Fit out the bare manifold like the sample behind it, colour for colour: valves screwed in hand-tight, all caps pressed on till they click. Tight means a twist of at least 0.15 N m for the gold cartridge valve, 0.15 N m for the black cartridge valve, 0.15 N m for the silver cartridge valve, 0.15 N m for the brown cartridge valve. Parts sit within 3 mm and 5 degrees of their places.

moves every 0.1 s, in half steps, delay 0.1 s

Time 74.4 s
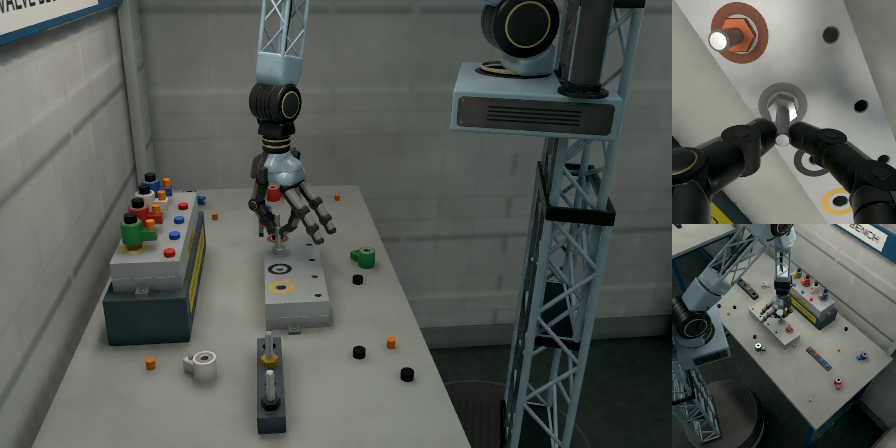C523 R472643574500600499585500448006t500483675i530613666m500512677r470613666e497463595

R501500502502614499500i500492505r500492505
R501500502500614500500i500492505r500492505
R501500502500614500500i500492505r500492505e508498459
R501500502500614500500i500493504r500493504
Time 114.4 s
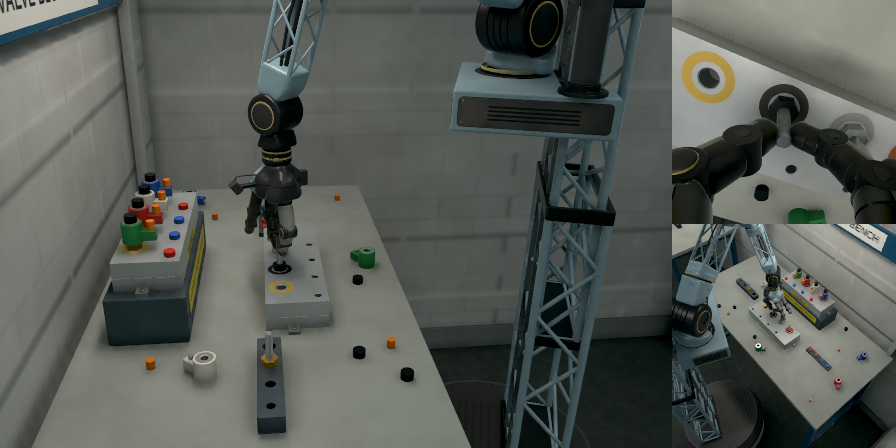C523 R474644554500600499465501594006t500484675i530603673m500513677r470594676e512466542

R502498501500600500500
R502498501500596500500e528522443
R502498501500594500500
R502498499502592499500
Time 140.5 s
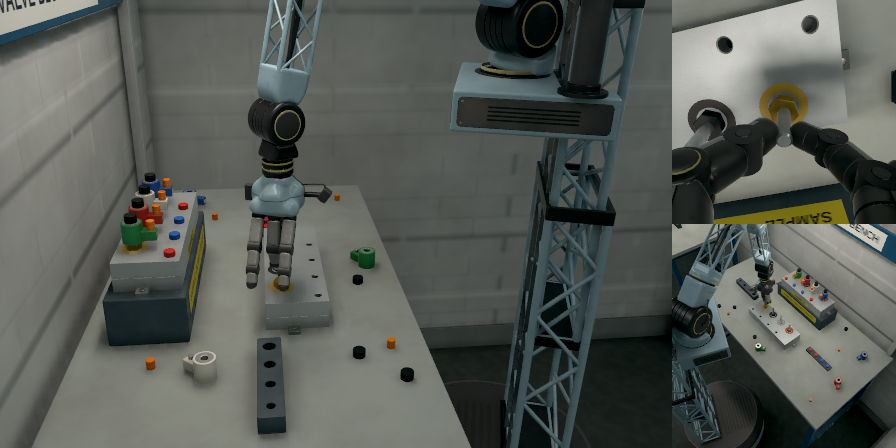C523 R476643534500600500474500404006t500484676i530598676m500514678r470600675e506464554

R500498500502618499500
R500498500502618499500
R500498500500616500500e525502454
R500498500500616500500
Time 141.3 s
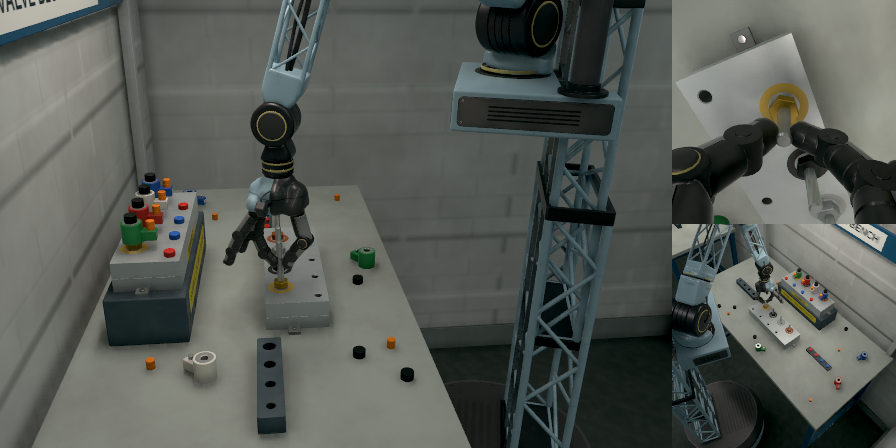C523 R476643534500600499409500541006t500484676i530598676m500514678r470600675e516465537

R500500500502614499500
R500498500502610499500
R500500500500604500500
R501500502500600500500e533520452
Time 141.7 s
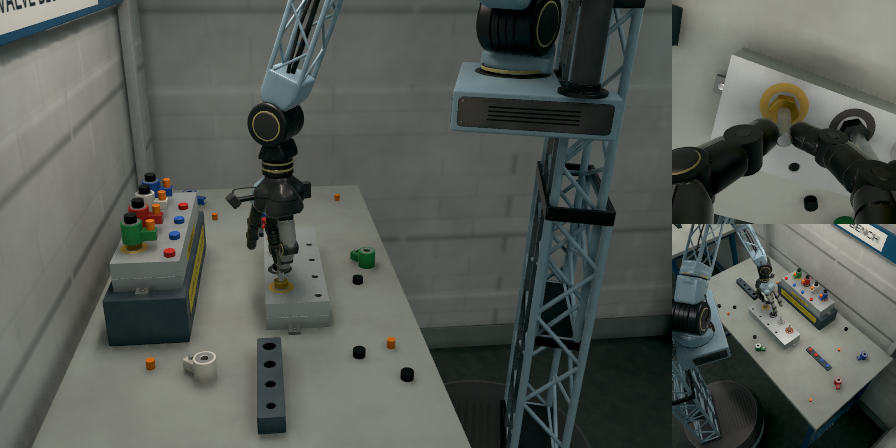C523 R476644534500600500469500595006t500484676i530598676m500514678r470600675e522469526

R501498502500598500500
R502500501502596499500
R501500502500592500500
R502498501500590500500e527520462
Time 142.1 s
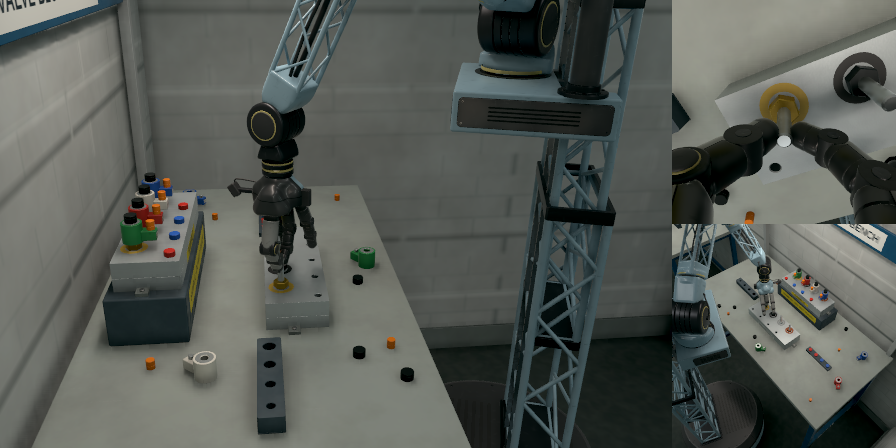C523 R476644534501600500539500592006t500484676i530598676m500514678r470600675e529473516

R502498501500590500500
R502498501502588499500
R502498501500586500500e525520469
R502498501500576500500t500514494m500480491
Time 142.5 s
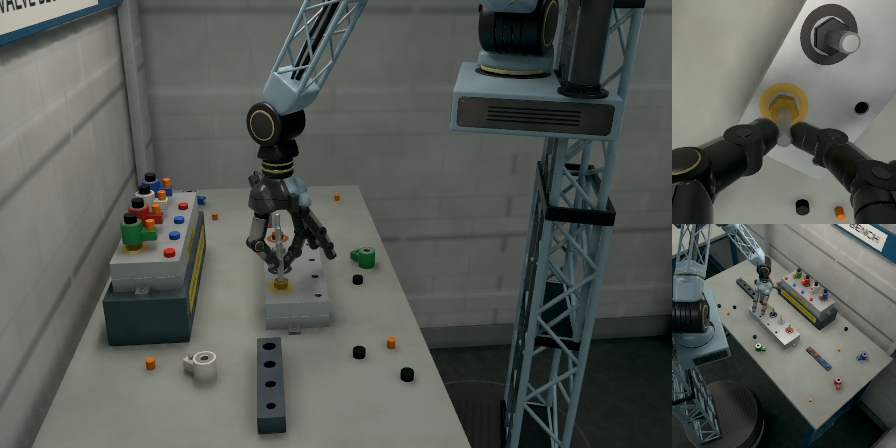C523 R476644534500600500587500549006t500484676i530598676m500514678r470600675e534477509

R502498499500548500500t500502499m500496499
R500500500500522500500t500499500m500501500
hold
Rt500499500
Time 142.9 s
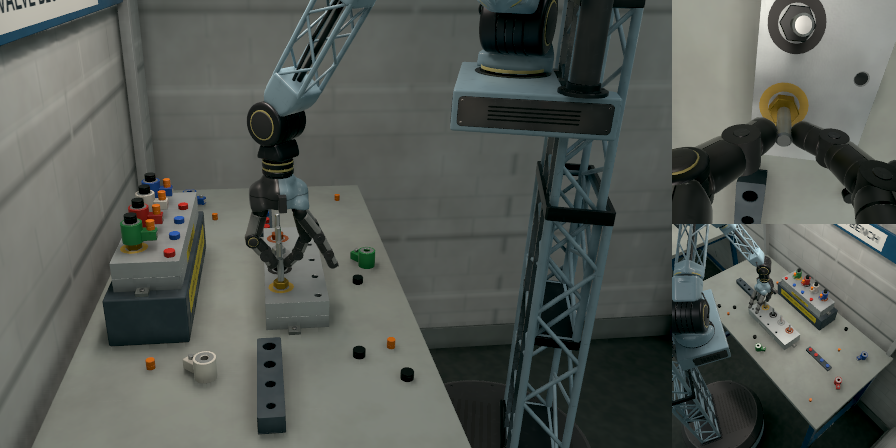C523 R476643534500600499598500520010t500482676i530598676m500515678r470600675e536480506

Rm500500499
Rt500496499m500503499
Rt500494499i500512493m500505499r500511493
Ri500519488m500505500r500514491
Rt500497500i500519487m500503501r500515490
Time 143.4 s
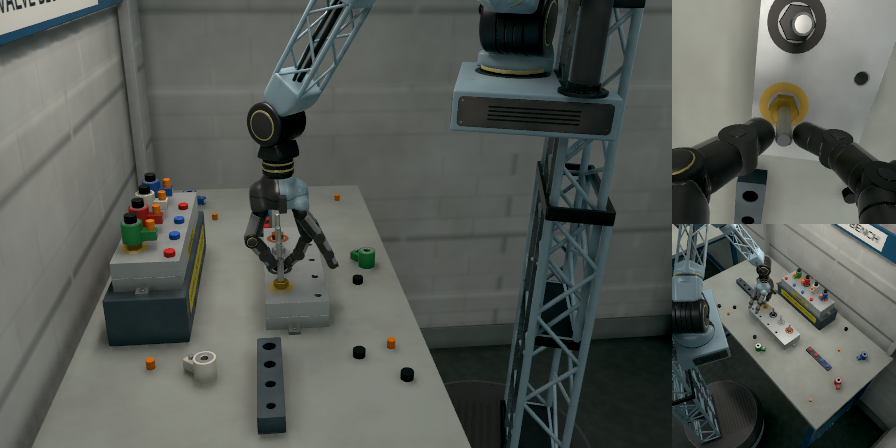C523 R476644534500600499598500520015t500479676i530600675m500518677r470602674e536480506

R501498502500496500500i500515488m500501501r500514490
R501498502500488500500t500501500i500510492r500511491
R501500502500470500500r500508493
R501500502500442500500i500504497
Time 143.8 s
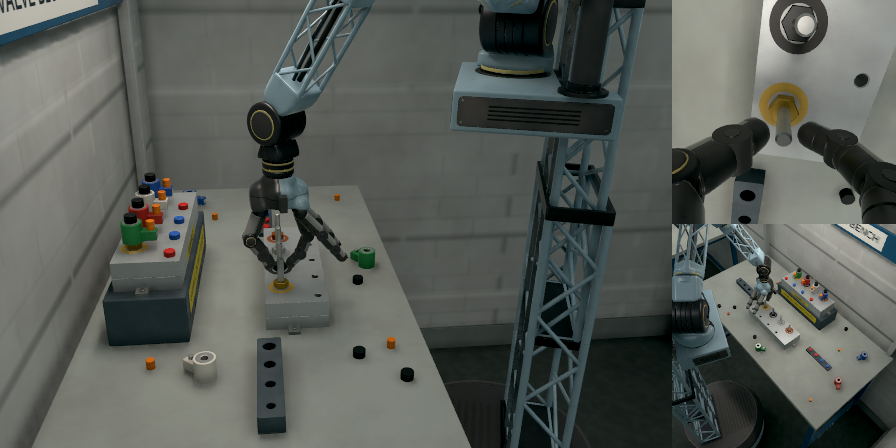C523 R476643534500600499597500524021t500477676i530621660m500521678r470621661e536480506

R500498500500420500500r500503497e485484522
R500498500500412500500r500503497
R502500499500410500500
R500500500500410500500r500503497e477478531
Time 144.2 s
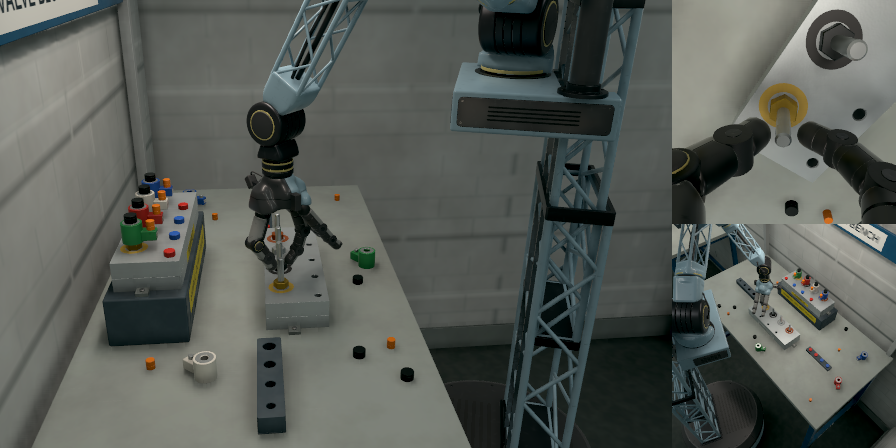C523 R476643534500600500573500569020t500477675i530625657m500521678r470619662e533476511

R501500502500410500500r500503497
R500500500500408500500r500503497e473480538
R500498500498406501500e472480543
R499498502498402501500
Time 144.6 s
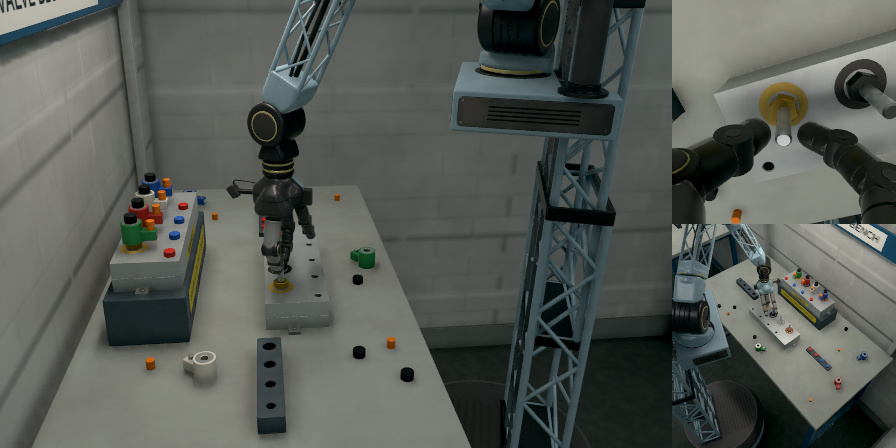C523 R476644534500600500514500599020t500477675i530625657m500521678r470616664e527472518

R501500502500398500500
R500500500500394500500r500506495
R500500500500392500500
R500498500500388500500
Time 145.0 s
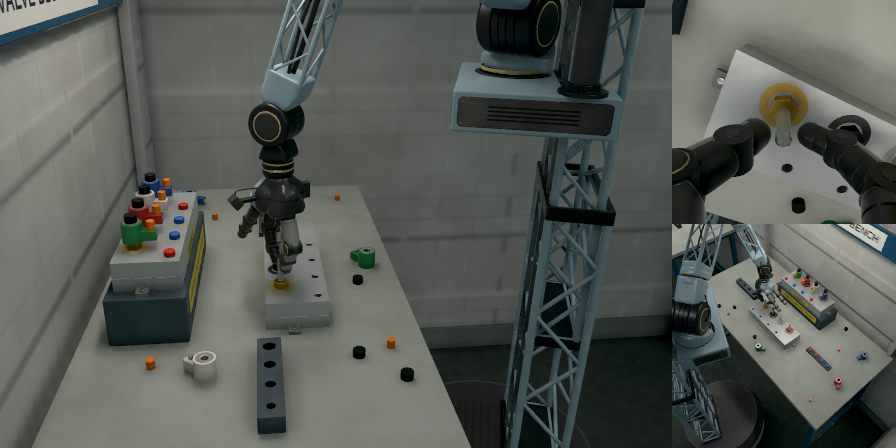C523 R476644534500600500442500582020t500477675i530625657m500521678r470616665e521468528

R500498500499386498500r500505496
R500498500499384498500r500505496
R501500502498384501500r500505496
R501500502498384501500r500504496
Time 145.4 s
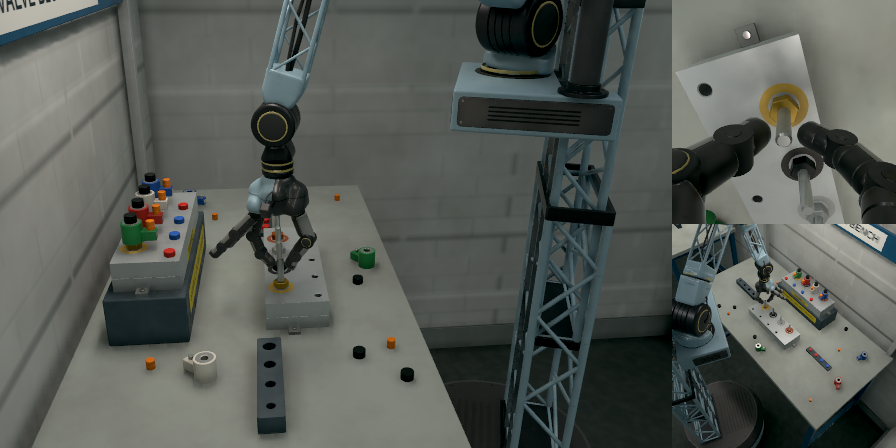C523 R476643534500600500401500511020t500477675i530625657m500521678r470620661e515465538

R500500500500386500500
R499500498500386500500
R500500500500386500500e482498534
R501498502500384500500
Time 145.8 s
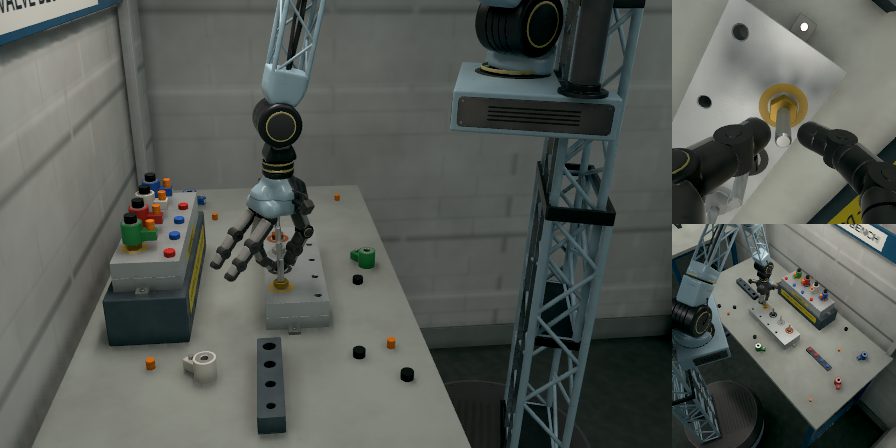C523 R476644534500600500426500432020t500477675i530625657m500521678r470624657e510464547

R502500501500384500500
R502500499500386500500
R501500502500386500500
R501498502500384500500
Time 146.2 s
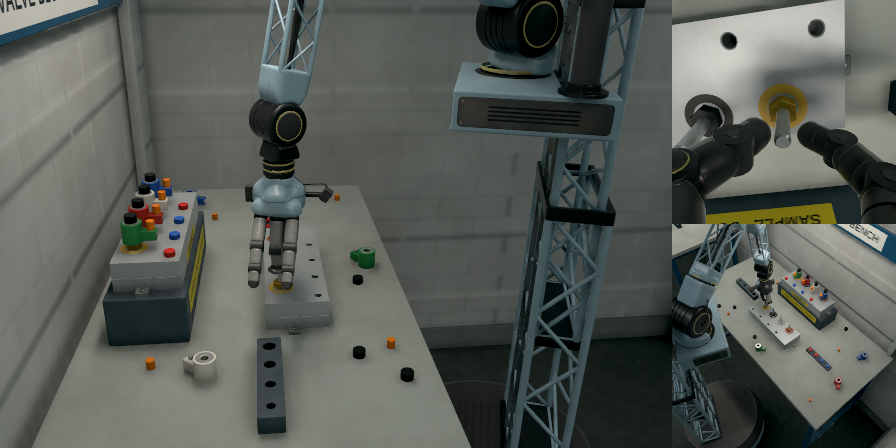C523 R476644534500600500503500400020t500477675i530625657m500521678r470624657e506464554

R502500499500384500500
R500500500500386500500e478506543
R501500502499386498500e477508545
R501500502499384498500
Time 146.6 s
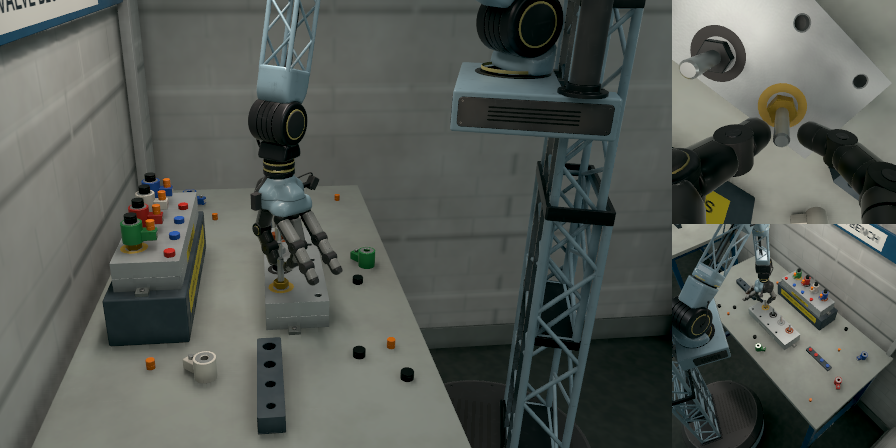C523 R476644534500600500578500437020t500477675i530625657m500521678r470624657e502465563

R501500502498386501500
R498500501498388501500
R498500501500398500500t500501500m500498500
R500500500500434500500t500504500m500495500
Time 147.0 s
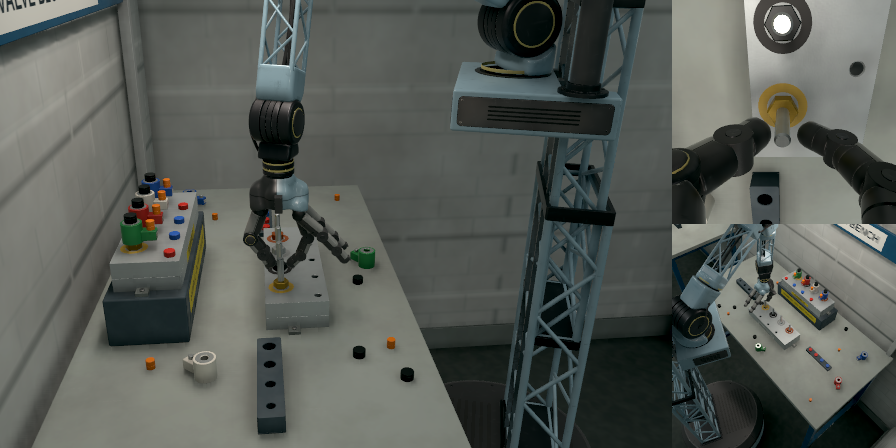C523 R476643534500600500599500516020t500477675i530625657m500521678r470624657e497467574

R502500499498470501500m500495500
Rt500504500m500495500
R501500502500498500500t500504500m500495500
Rt500504500m500495500
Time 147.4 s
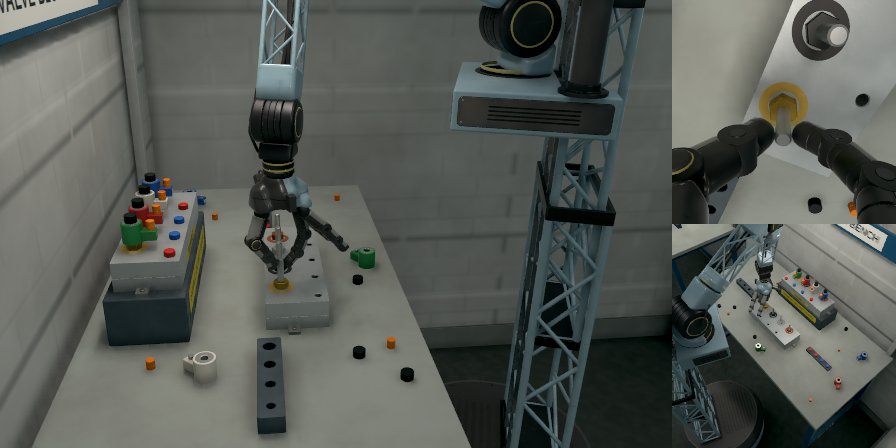C523 R476643534500600499588500547012t500481676i530625657m500516678r470624657e495469579

R500500500t500501500m500498499
Rt500508497i500498502m500486494r500496503
Rt500516493i500494505m500475487r500493506
Rt500521490i500490508m500468482r500492506
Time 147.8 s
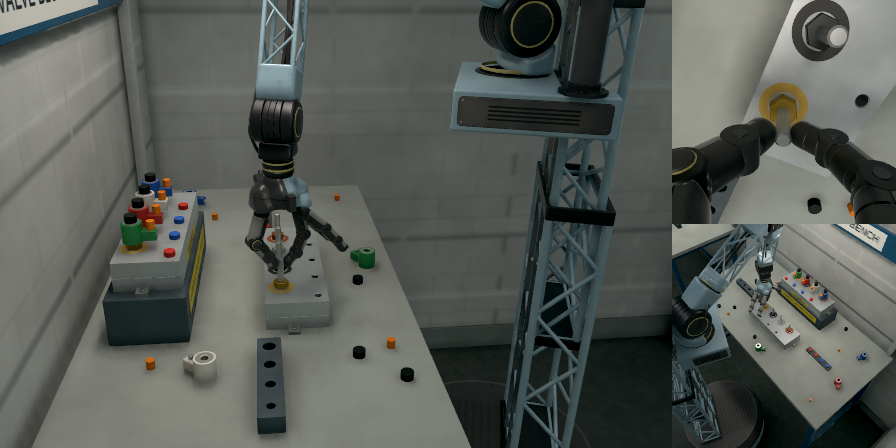C523 R476644534500600500588500547008t500482676i530624658m500514678r470622658e495469579

R500500500m500469483r500492506
Ri500492506m500468483r500492506
Rt500520491i500492505r500492505
Ri500492505r500492505
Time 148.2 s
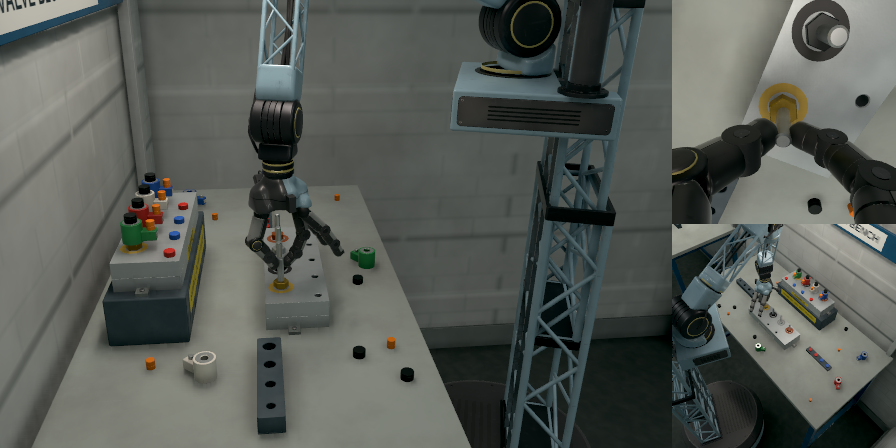C523 R476644534500600500588500547006t500483675i530614666m500513677r470613666e494469579

Ri500492505r500492505
R500498500500506500500i500492505r500492504
R499498498500516500500i500492505r500493504
R499498498500544500500i500493504r500493504
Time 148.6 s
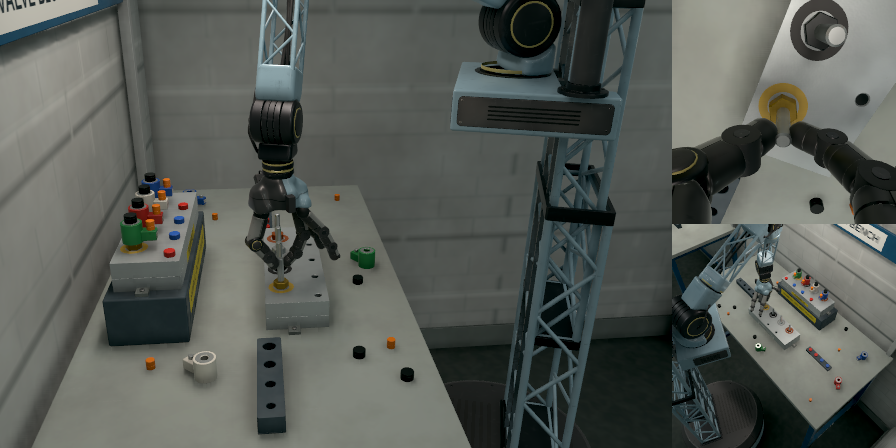C523 R476644534500600500590500544006t500483675i530604672m500513677r470603671e494469579

R502498499500578500500
R502498499500600500500i500497501r500494503
R500498500500606500500
R499498498500606500500i500498501m500469484
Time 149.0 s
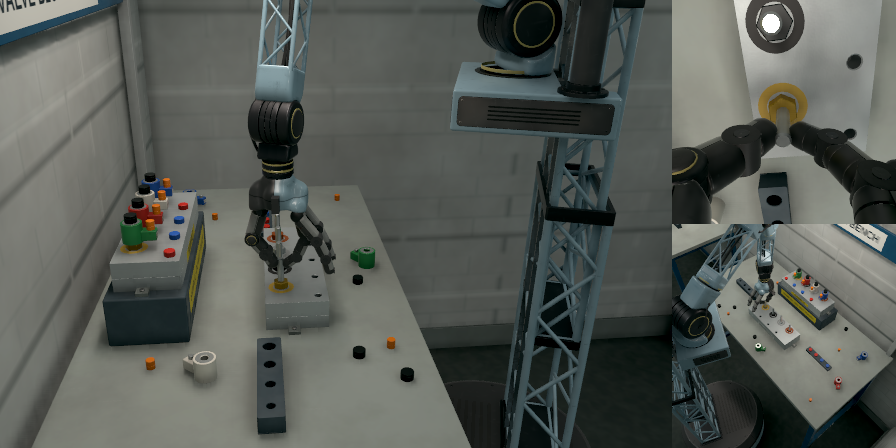C523 R476644534500600499599499488006t500483675i530598675m500513677r470597675e497467573

R499498498500606500500i500497501
R499498498502606499500
R499500498502606499500e526494448
R499500498500606500500
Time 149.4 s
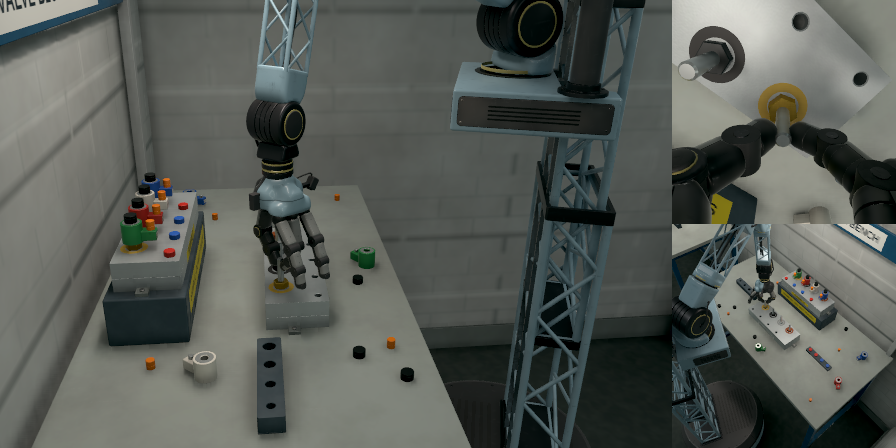C523 R476644534500600500561499421006t500483675i530594676m500513677r470595676e501465563

R499498498500606500500
R500498500500606500500
R500498500502606499500
R500498500502606499500
